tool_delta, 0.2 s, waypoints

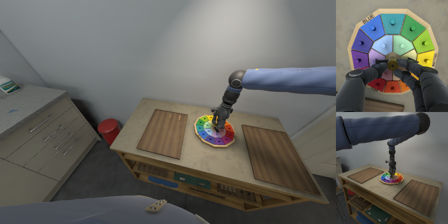R 355 636 513, 0 100 -1, 9 1 100, 19, tips 0 -22 176, 15 23 178, -15 15 177. Base. Camera 713, 0 70 71, 100 0 0

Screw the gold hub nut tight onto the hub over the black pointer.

R500499501500500500499t500500500i500502500m500501500
